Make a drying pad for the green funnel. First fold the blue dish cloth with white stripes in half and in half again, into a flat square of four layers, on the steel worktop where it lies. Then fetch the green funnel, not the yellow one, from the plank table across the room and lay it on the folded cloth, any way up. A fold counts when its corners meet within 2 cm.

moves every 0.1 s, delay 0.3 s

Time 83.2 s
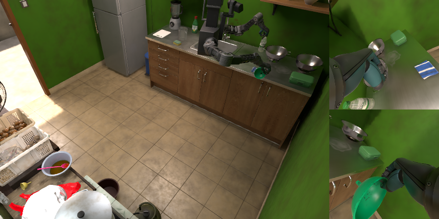C543 R737800685524597494594475477000t514540623i522553623m509552625r490543556e626738647 L758764795500600500412500547000t521456580i518455624m507457574r490460566e718777871

R510505555500516501500e557496543
R509505555500517502500e555500549
R509506555500517502500e551503554
R509508552499516502500e544507554
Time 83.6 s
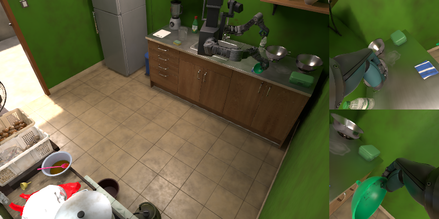C543 R741801706521597488587476457000t514540623i522553623m508552625r490543556e649734659 L758764795500600500412500547000t521456580i518455624m507457574r490460566e719777871

R508516545499512501500t499520491e535512549
R506523536500507501500
R504528525500503500500
R503528517
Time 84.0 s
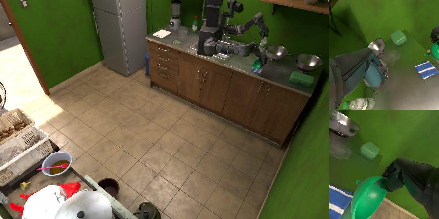C543 R745803727515597483575477438000t514540623i522553623m508552625r490543556e670735679 L758764795500600500412500547000t521456580i518455624m507457574r490460566e718777871

R502524512
R502520510
R501514507
R501511505e503503507
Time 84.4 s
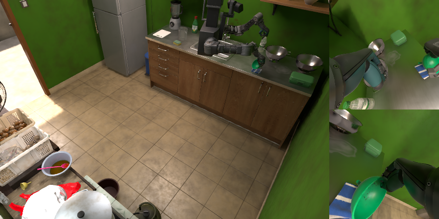C543 R748813739513597481571477433000t515540623i522553623m508552625r490543556e679742691 L758764795500600500412500547000t521456580i518455624m507457574r490460566e719777871

R501508503
R501506503
R500504502
hold
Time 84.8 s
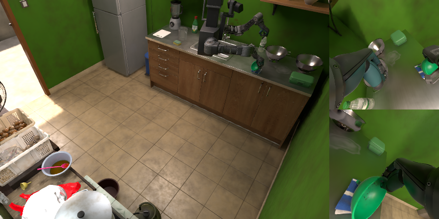C543 R748820742514597481571477433000t515540623i522553623m508552625r490543556e680746695 L758764795500600500412500547000t521456580i518455624m507457574r490460566e718777871

hold
Rt500520491m497485491
hold
Rt500510496i500497498m499492496
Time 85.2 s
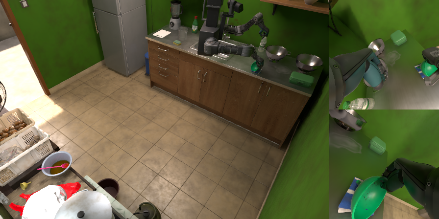C543 R748822743514597481571477433000t515540623i522553623m508552625r490543556e681746696 L758764795500600500412500547000t521456580i518455624m507457574r490460566e718777871

Rt500499500i500499500m502499500
Rt500498500i500502500m502503500
Rt499497500i500504500m501505500
Rt499490500i501512501m501512500r500499502
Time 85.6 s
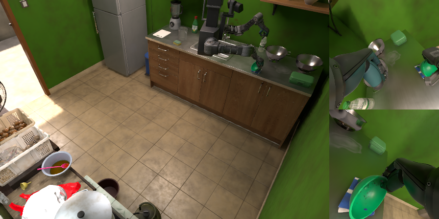C543 R748822743514597481571477433000t515540623i522554623m506551625r490543556e681746696 L758764795500600500412500547000t521456580i518455624m507457574r490460566e718777871

Rt500485500i501517502m500517500r500499505
Ri501511502m499515500r500499505
Rt500493500r500499506
Rm499503500r500499505
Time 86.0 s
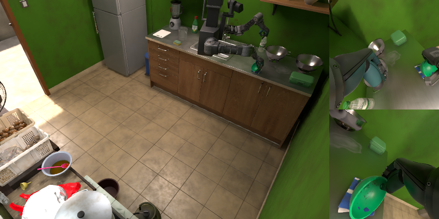C543 R748822743514597481571477433009t515534624i523560623m508557625r490542556e681746696 L758764795500600500412500547000t521456580i518455624m507457574r490460566e718777871

Rr500499504
R499497500i500501500
R497491501
R494483501
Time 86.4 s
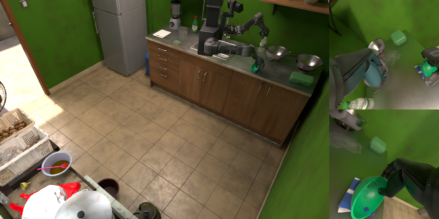C543 R748822743514597481571477433034t515522624i524571625m507572625r490541563e681746696 L758764795500600500412500547000t521456580i518455624m507457574r490460566e718777871

R492476501
R493472496
R496469488e491481485
R500467477e488478481
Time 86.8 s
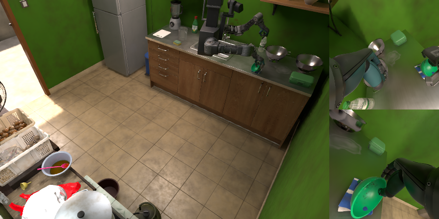C543 R747818743514597481571477433035t515522624i524572625m507572625r490540566e680745695 L758764795500600500412500547000t521456580i518455624m507457574r490460566e718777871

R503464471
R502465467
R499468464
R496473463
